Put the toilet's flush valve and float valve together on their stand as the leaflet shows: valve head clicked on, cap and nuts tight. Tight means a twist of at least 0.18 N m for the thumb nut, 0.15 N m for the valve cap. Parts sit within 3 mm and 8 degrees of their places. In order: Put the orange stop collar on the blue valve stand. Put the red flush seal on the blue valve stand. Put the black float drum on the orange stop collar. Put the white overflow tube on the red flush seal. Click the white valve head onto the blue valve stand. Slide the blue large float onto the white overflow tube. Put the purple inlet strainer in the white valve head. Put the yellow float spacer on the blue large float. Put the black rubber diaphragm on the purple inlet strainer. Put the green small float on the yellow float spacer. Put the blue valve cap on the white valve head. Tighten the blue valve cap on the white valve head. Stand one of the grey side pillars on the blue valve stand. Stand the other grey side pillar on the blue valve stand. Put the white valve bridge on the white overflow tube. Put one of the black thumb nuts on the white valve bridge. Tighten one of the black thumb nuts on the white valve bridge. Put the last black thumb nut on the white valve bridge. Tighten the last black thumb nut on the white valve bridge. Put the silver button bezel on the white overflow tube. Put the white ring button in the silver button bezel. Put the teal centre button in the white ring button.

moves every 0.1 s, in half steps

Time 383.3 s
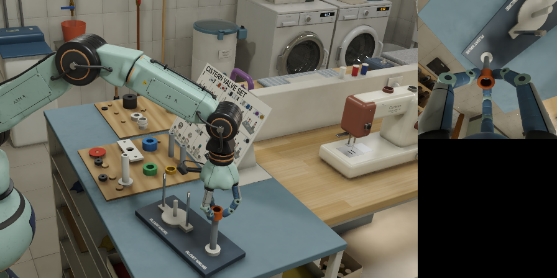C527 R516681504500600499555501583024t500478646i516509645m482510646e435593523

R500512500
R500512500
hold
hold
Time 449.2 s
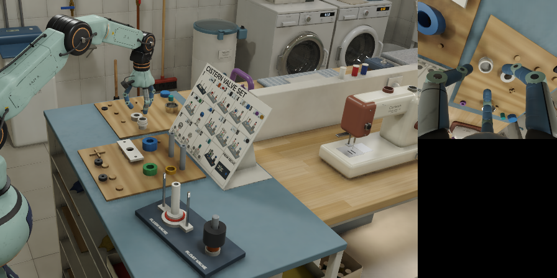C527 R448694676501600499456501590061t500462646i533520647m467519647e405606605

R502514498
hold
hold
hold
R500506500
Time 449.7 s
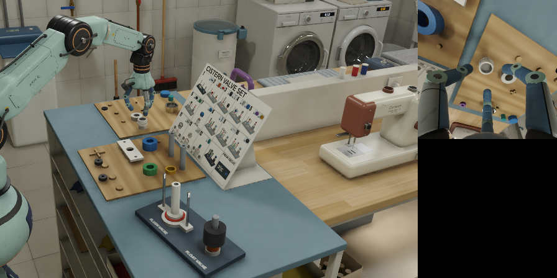C527 R449695676501600500456500590061t500462646i533520647m467519647e405606605

R502512498i499499500m501499500
R502522498t500504500i495496499m506497499
R500528498t500501500i500499500m501500500
R500532500t500506499i493496498m507496498
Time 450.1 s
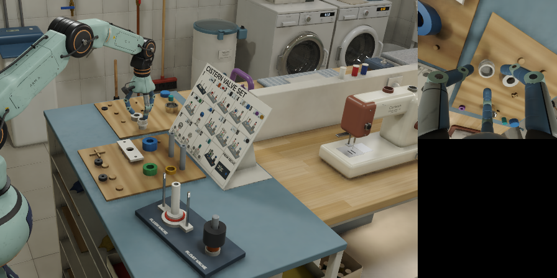C527 R449699676501600500456500590055t500464646i531517646m470518646e406608606

R502532500t500500501i501501500m499500500
R504528501t500499500
R502524500m497502501
R500516500t500499500
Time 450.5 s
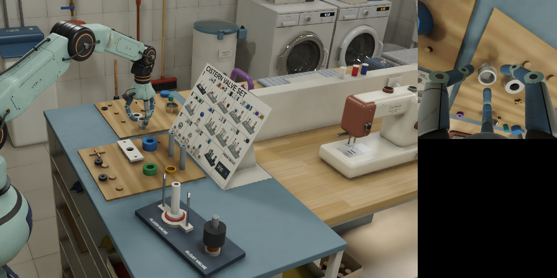C527 R449705676501600500456500590055t500464647i531518646m469517646e407611607

R500510500
R500504500
hold
Rt500505500i496498500m504497500
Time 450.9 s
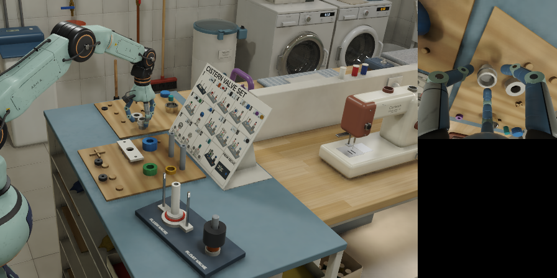C527 R449707676501600500456500590056t500464647i531518646m469518647e407612607

hold
Rt500505500m504498500
Rt500505500i497498500m505498500
Rt500505500i497498501m504498500
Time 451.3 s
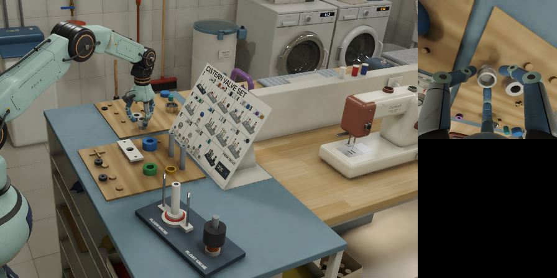C527 R449707676501600500456500590047t500469647i528516646m473515647e407612607

Rt500505500i497498501m504497500
Rt500505500i496498500m504497500
Rt500505500i495497500m504498500
Rt500505500i495497500m505498500
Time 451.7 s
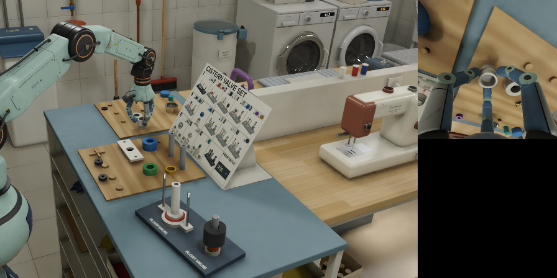C527 R449707676501600500456500590034t500476647i523513647m478512647e407612607

Rt500501500i495497500m501500500
Rt500506497i492496496m508495496
Ri493496496m508495496
Rt500508498i492496497m509495497
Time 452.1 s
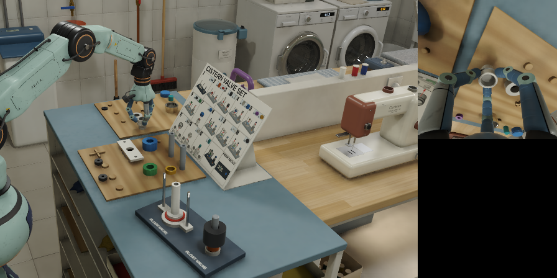C527 R449707676501600500456500590030t500478646i521512646m479511646e407612607

Rt500507498i493496498m509495497
Rt500508497i492495497m510494496
Rt500509497i490494496m511493495
Rt500509496i489493495m512493494
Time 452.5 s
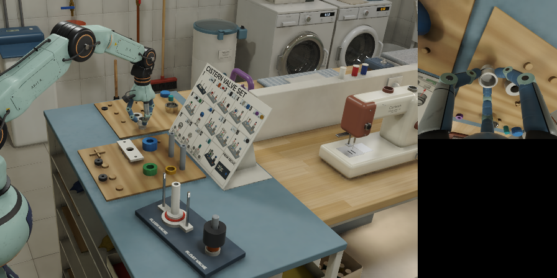C527 R449707676501600500456500590028t500479646i520511646m480512647e407612607

R500500500t500510496i488493495m514492494
R500496500t500511495m514491493
R500488498i487493494m515490493
R498476498t500512495i486492493m516489492
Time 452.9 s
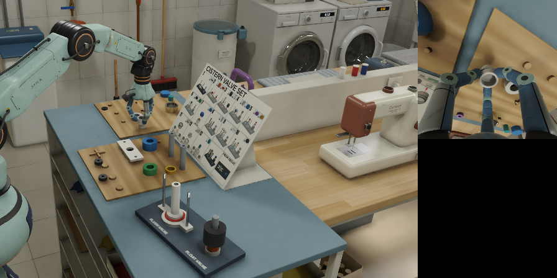C527 R449705675501600500456500590028t500479646i520511646m480512646e407611607

R498466498t500513494i485491492m517489491
R496454497500502502500i484491492m518488491
R499442496t500514494i483490491m519488490
R501430494500502500500t500515494i482489490m518489490
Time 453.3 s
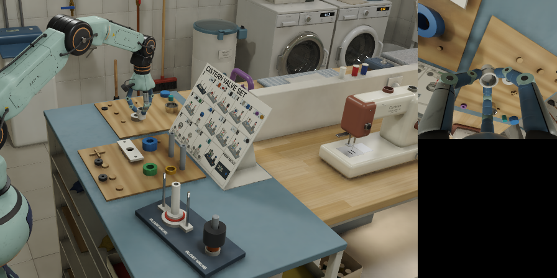C527 R449694675500600500457500590026t500480646i519511646m482511646e405606605

R505422493500504500500t500515493i480489489m520489489
R507416485500506500500t500516492i479488488m520488488
R511416474500508500500t500517492i478487487m521487487
R515424456498510500500i477487486m522486486
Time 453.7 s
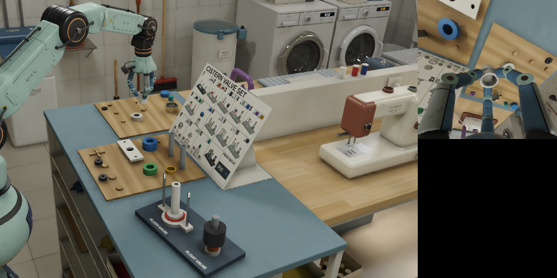C527 R451675670501600500462500592026t500481646i520512646m482511646e404598600

R518434440498512500500t500518491i476486485m523486485
R522450429500512502500m524485485
R529464418500514502500t500519490i475485484m525485484
R534478411498514500500t500520490i474485483m526484483
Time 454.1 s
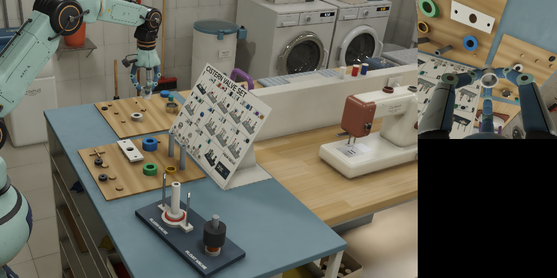C527 R455666656500600500470500595026t500481645i520512646m482511646e403586588

R534490411498514500500t500521489i473484482m527484482
R538494414500514500500i472483481m528483481
R541496418500514500500t500522488i471483480m528483480
R539496418498516500500t500523487i470482479m529482479
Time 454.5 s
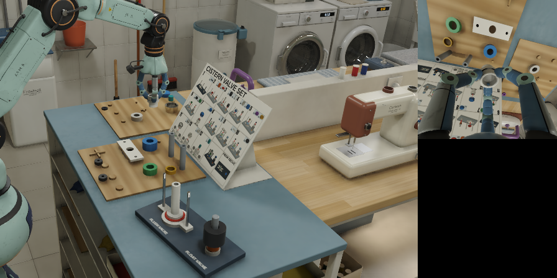C527 R464664635500600501482500598025t500482645i520512647m482511646e403579577

R535496415498516500500
R534494413498514500500
R536492411500514500500
R535494415500514500500
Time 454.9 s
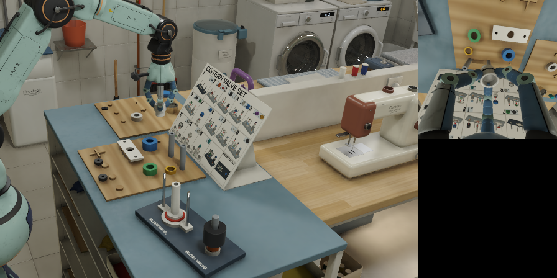C527 R470663618501600501492499600025t500482645i520512647m482512646e404575568

R534498419498514502500
R537496418498514500500
R539496416498516500500
R538500414498516500500
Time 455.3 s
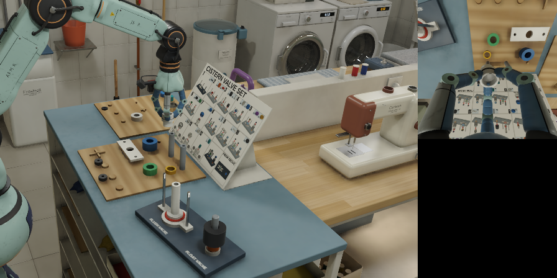C527 R479662597500600500505500600023t500484644i520511647m483511646e405573561

R535502415500514500500
R533500415500514500500
R531500414498514500500
R534502411498514500500
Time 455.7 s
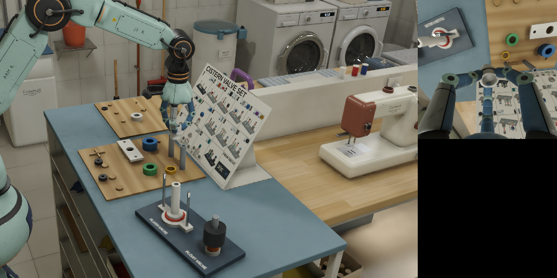C527 R486663578500600500515500599023t500484644i520511647m483511646e407573554

R536502411498514500500
R536496411498516500500
R536492411500516500500
R538494410500514500500
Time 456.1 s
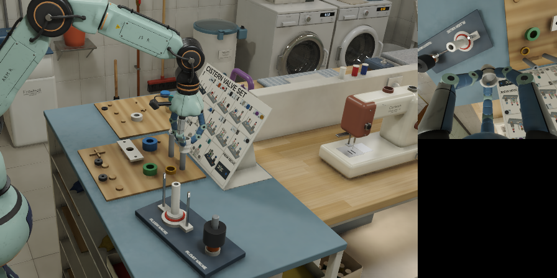C527 R494662558500600501527500596023t500484644i520511647m483511646e411574548

R540496414498514500500
R537496416498514500500
R533496415498514498500
R533498415498516498500
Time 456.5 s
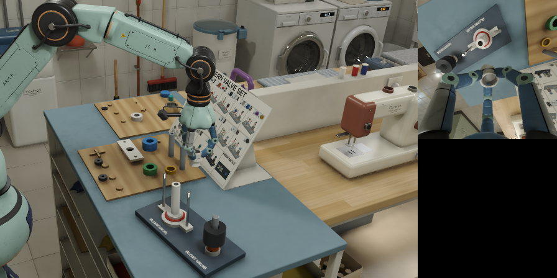C527 R501661539500600500537500593023t500484644i520511647m483511646e417577541

R538498414500516500500
R538498412500514500500
R536498411498514500500
R535498417498514500500
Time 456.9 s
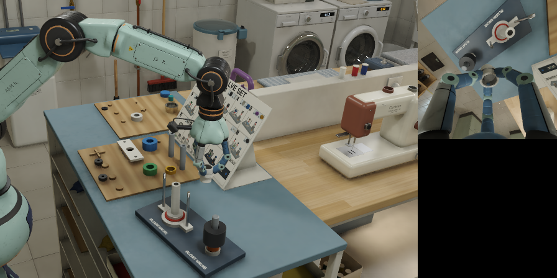C527 R509660520500600500547500588023t500484644i520511647m483511646e424583533

R533498427500512500500
R531500435500510500500
R528504442498510500500
R519512457498508498500
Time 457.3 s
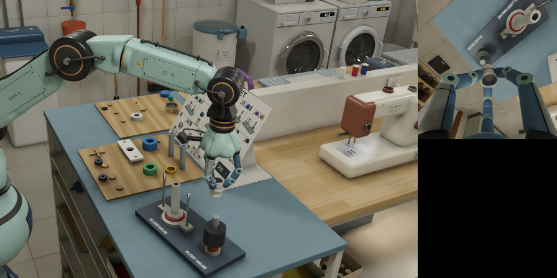C527 R515661506500600500554500584023t500484644i520511647m483511646e431592526

R512520472500506498500
R505522485
R502522492498502500500
R498516498
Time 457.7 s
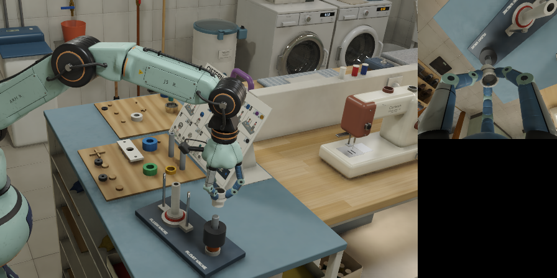C527 R516665503500600500556500583023t500484644i520511647m483511646e432595523

R498508500
hold
hold
R500502500
R500504502502500498500
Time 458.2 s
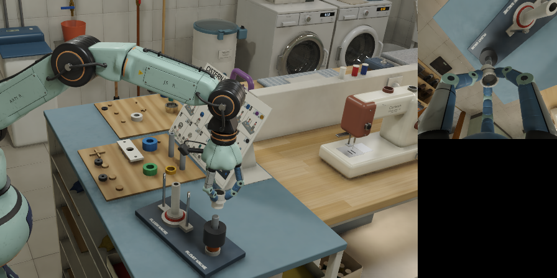C527 R516666503500600499556500583023t500484644i520511647m483511646e432594523

R500504500504500499500
R501506496504500499500
R501512496504500499500
R498514498506500499500
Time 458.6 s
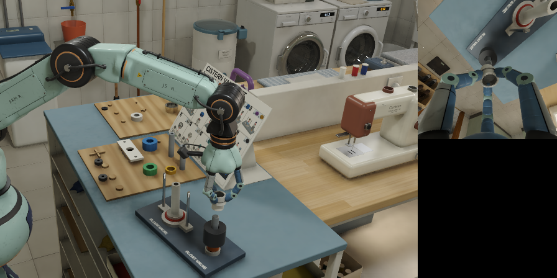C527 R516668503501600503556497583023t500484644i520511647m483511646e432595522

R498514498507500497500
R498512498507500497500
R498510500507500497500
R500512500505500497500
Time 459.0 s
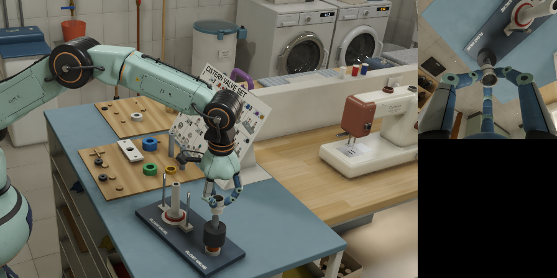C527 R516671502503600508556492583023t500484644i520511647m483511646e432594521

R502510500505500497500
R500510500504500499500
R500508500504500499500
R500504502
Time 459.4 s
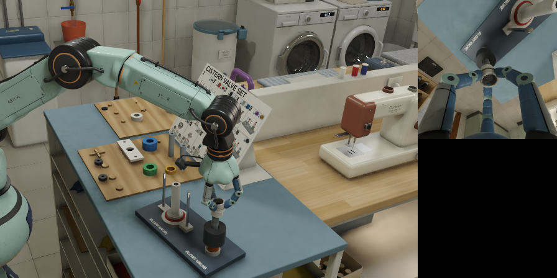C527 R516673503505599511556489582023t500484644i520511647m483511646e432595520

R498502500
hold
R500500500
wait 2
R500502500
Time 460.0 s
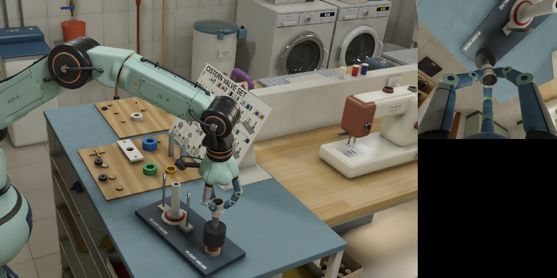C527 R516673503505599511556488582023t500484644i520511647m483511646e431594520

R498504500
R498504500
R500504500
R500506500
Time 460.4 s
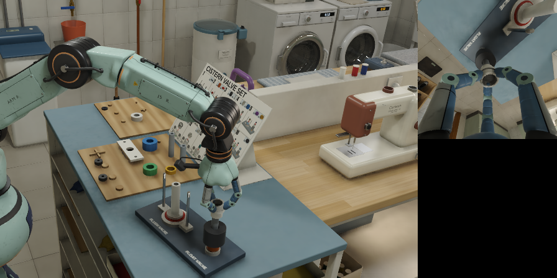C527 R516674503505599511555488582023t500484644i520511647m483511646e431594520

R498506502
R498504502
R500504500
R500506498
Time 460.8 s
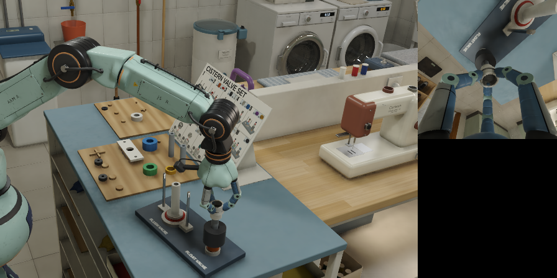C527 R515675503505599511555488582023t500484644i520511647m483511646e431594520

R500508498
R500508498
R500506498
R500506498
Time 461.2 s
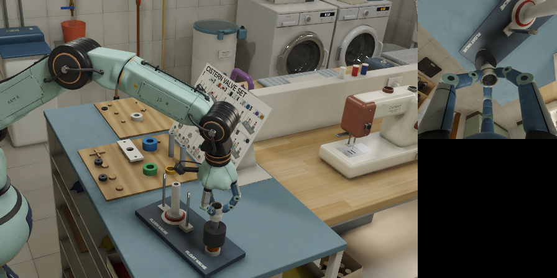C527 R515677503505599511555488582023t500484644i520511647m483511646e432595520

R500508498
R500510500
R500500500
hold
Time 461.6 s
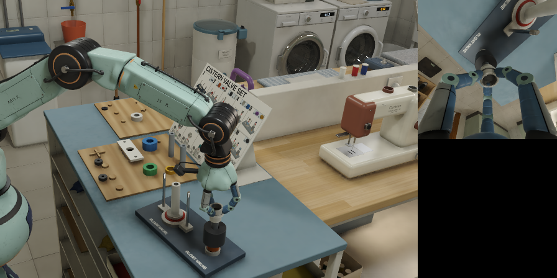C527 R515677503505599511555488582023t500484644i520511647m483511646e432595520

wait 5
R500498498
R500500498
hold
R502502500
hold
R504504499
R504506499
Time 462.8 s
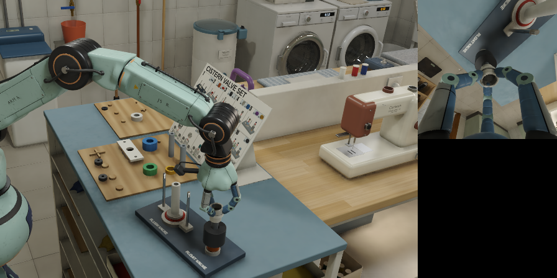C527 R515677503504599511555488582023t500484644i520511647m483511646e432595520

R504508499
R504510499
R504510499
R502512498
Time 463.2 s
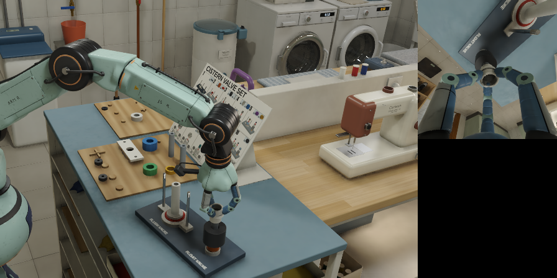C527 R515678503504599511555488582023t500484644i520511647m483511646e432596520

R502512498
R502514498
R502516498
R504518499
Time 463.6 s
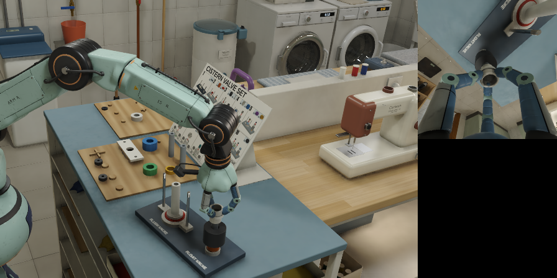C527 R515678503505599511555488582023t500484644i520511647m483511646e432595520

R504518499
R504520499
hold
R504522499
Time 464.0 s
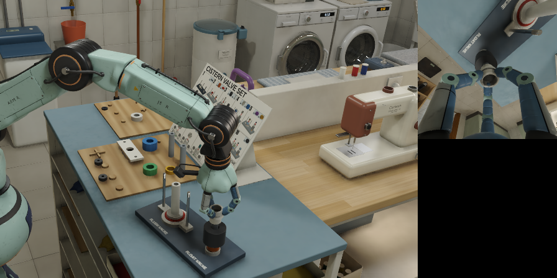C527 R515679503505599511555488582023t500484644i520511647m483511646e432596520

R504520499
R504520499
R504520499
R504522499
R504524499
R504526499
R504528499
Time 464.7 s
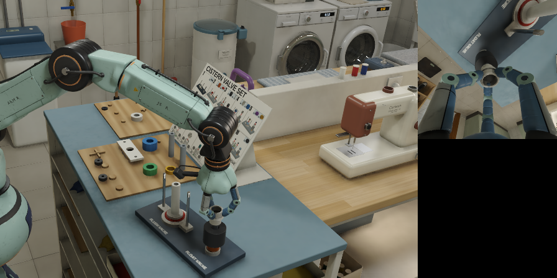C527 R515679503505599511555488582023t500484644i520512647m483511646e433596520

hold
R504530499
R504532501
R504534501
R504536501
R504538499
R506504499
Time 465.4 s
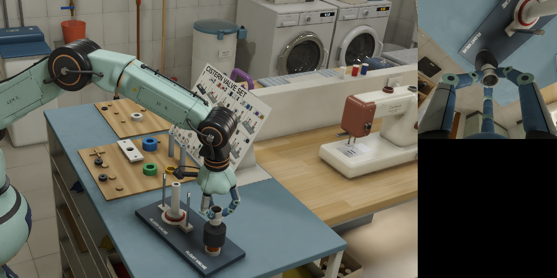C527 R515680503505599511555487582023t500485644i520512647m483512646e432596520

R506504501
R504504501
hold
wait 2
R502504502
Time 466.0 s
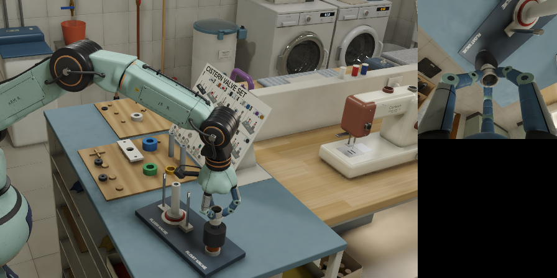C527 R515679503504599511555488582023t500484644i521511647m483511646e433596520

R502502502
hold
R502500500
R502498500
R500496500
hold
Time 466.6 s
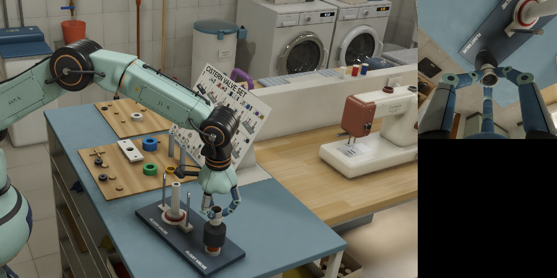C527 R515679503504599511555488582023t500484644i520511647m483511646e432596520

R502494502
hold
hold
hold
hold
hold
R500500500500500500500
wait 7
Rt500519489i470484479m527483480
Rt500510495i479489488m517489489
Rt500492501i498500497m499499498
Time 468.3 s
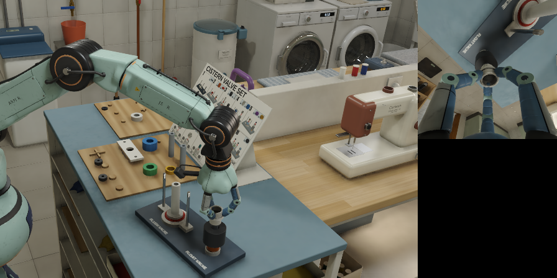C527 R515679503504599511555489583023t500483644i520511647m483511646e432596520

Rt500481502i510507500m487507501
Rt500479503i512508500m484508501
Rt500483502i512508501m486508501
Rt500495501i505503501m494503501
